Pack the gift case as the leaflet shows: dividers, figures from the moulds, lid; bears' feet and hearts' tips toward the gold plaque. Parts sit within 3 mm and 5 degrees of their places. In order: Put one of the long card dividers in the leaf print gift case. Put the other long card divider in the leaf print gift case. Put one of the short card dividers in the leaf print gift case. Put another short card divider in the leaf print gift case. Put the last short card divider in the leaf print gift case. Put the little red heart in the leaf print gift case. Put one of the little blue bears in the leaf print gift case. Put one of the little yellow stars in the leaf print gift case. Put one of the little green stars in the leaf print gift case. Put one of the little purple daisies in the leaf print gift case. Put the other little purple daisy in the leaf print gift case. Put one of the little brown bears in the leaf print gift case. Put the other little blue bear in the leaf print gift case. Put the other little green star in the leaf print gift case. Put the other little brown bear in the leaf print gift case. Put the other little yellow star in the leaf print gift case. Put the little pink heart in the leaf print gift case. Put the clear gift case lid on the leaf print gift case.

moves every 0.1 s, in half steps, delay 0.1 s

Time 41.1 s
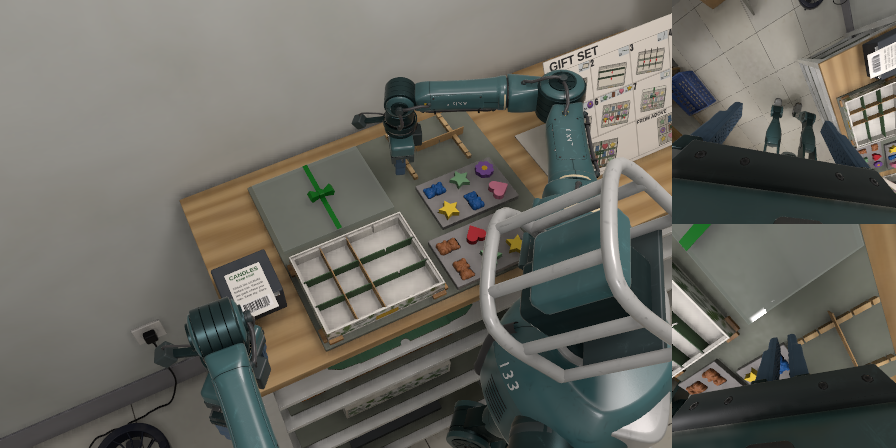C555 R515803502500600500489501599012e588743487 L449744346500600500527500596110e478712281

R538504604503454501500
R535508590503468501500
R523508565
R511506537
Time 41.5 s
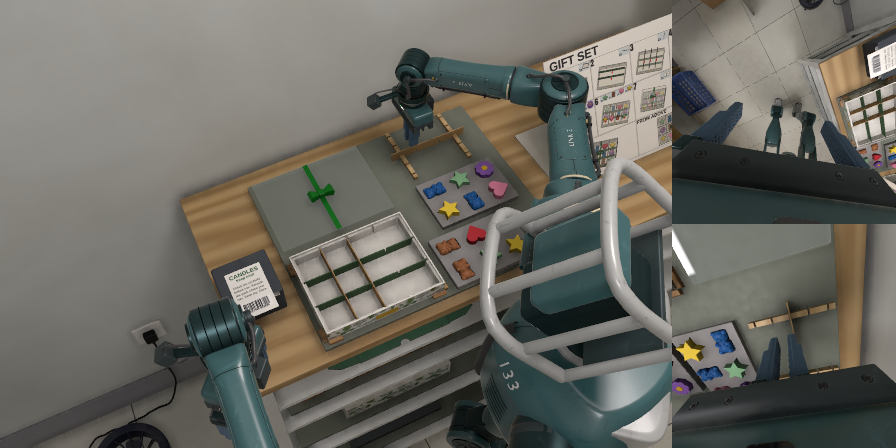C555 R522804522500600499461500592012e589743487 L449744346500600500527500596110e478712281

hold
hold
hold
hold
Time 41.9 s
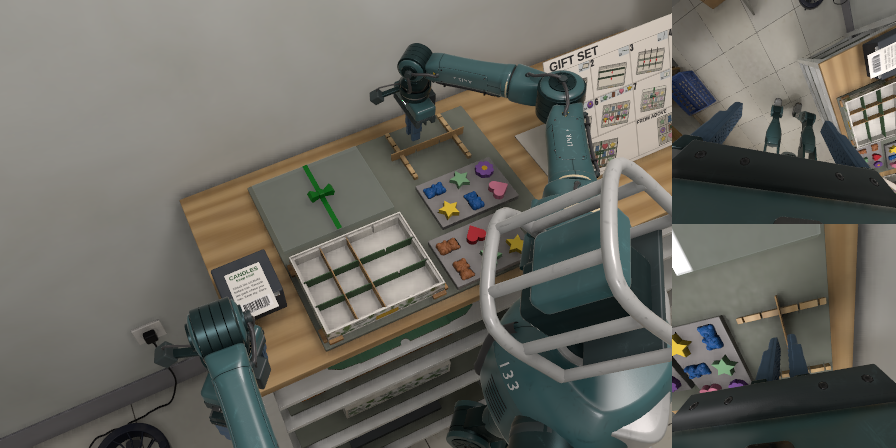C555 R523804525500600500460500592012e588743487 L449744346500600500527500596110e478712281

hold
R510508506
R520518512
R533536519
R537546519500498500500
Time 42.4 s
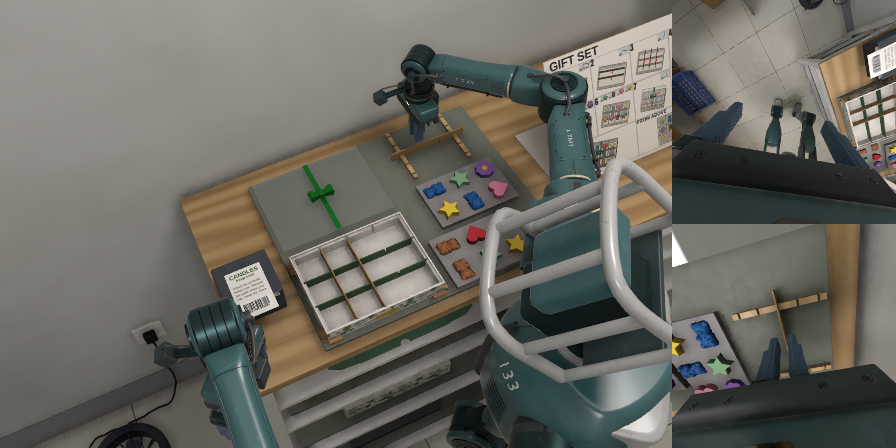C555 R526807526500600500460500592012e589743487 L449744346500600500527500596110e478712281

R533548514
R521538509
R512524505
R505512502500500500488
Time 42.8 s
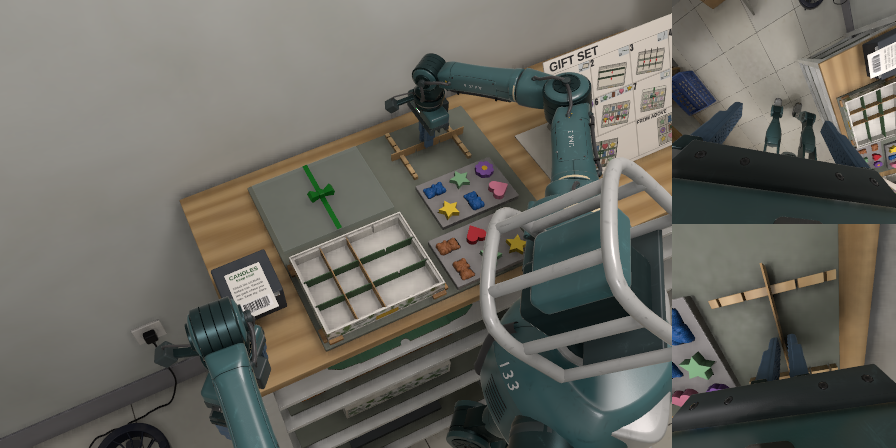C555 R531816529500600500459500591012e591744487 L449744346500600500527500596110e478712281

R502502499
R500498500
hold
R498494501
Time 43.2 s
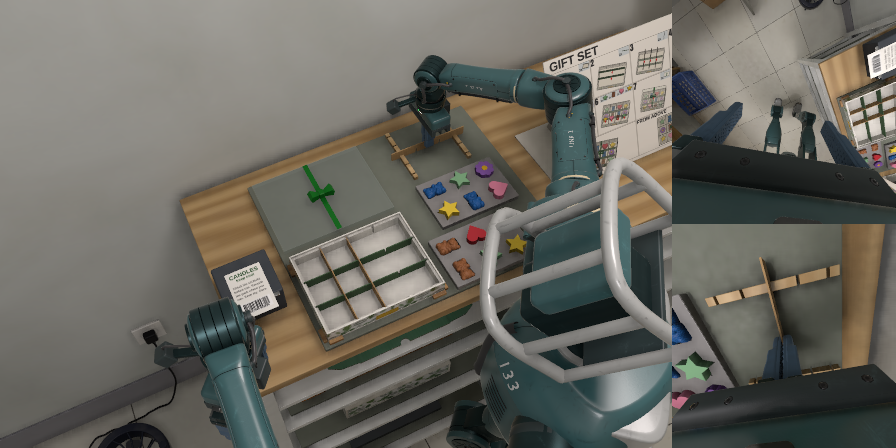C555 R532817529500600500460500592001e592744487 L449744345500600500527500596110e478712281

R498480501
R497462499500500500500
R494440494500502500500
R492428481500508500500
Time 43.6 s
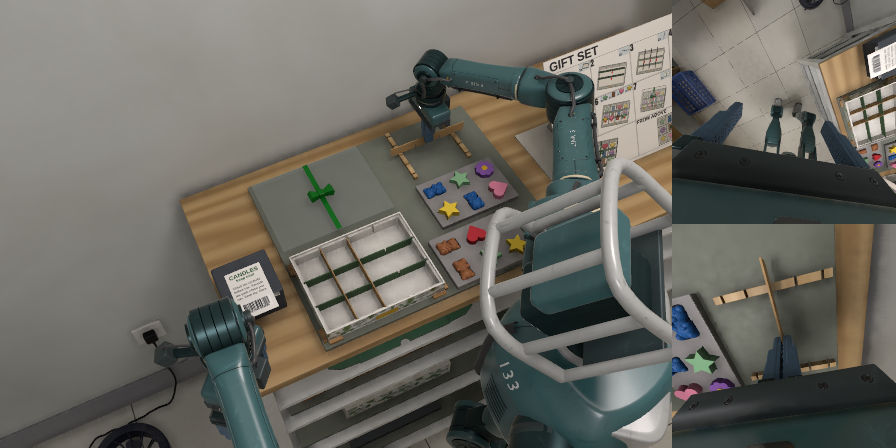C555 R532811529500600500460500592001e592744486 L449744346500600500527500596110e478712281

R488446457500524500500
R481474431500542500500
R473498412502554499500
R470508398500564500500
